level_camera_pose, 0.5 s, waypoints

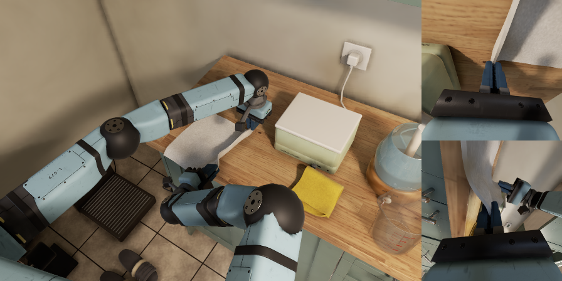R -85 868 594, 56 16 81, -31 -87 38, 3. L 49 856 753, -3 100 3, -79 -4 62, 3. Camera 1775, -8 77 63, 99 10 0
R479717398556516581469413538003 L512714438497600503421496562003

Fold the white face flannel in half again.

R475710402551511585439436546000 L508706441495600505422493562000
